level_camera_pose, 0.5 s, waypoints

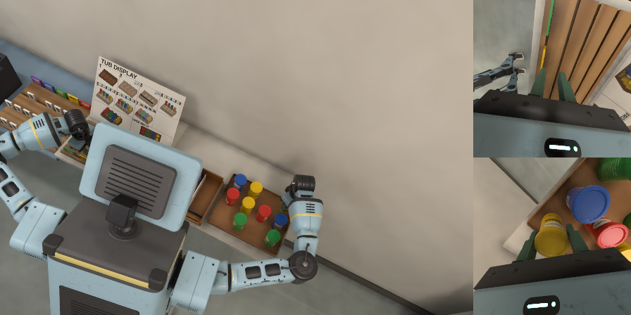R 425 1396 574, 0 100 0, -84 0 -55, 54. L -427 1396 773, 0 100 1, 43 -1 90, 24. Base. Camera 2335, 13 86 49, 99 -14 0
R606849394500600500416500445054 L393849443500600501543499590024 B500500500

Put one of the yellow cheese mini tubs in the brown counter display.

R589823398500600500410499456046 L393849443500600500543500590024
